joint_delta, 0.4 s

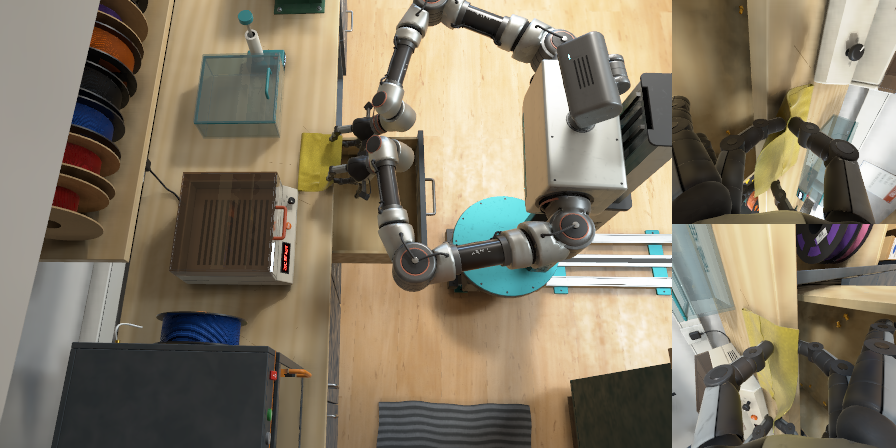R joints 95 28 -102 105 -143 70 88, 664 -89 884, 80 5 -60, -60 -3 -80, 19, tips 0 -21 144, 23 97 134, 0 16 145, -23 98 133. L joints 90 22 -91 101 -142 84 86, 663 57 910, 78 5 -62, 62 4 78, 2, tips 0 14 143, 23 -100 131, 0 -6 142, -23 -97 134. Torso joints 596. Base. Camera 502 708 2313, 9 -34 -94, -99 -9 -7

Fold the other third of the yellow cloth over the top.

R500500500500499500500481t500516496i500503497m500479493r500501498 L498500506487515492489498t500489496i500500500m500515493r500497497 B500500500
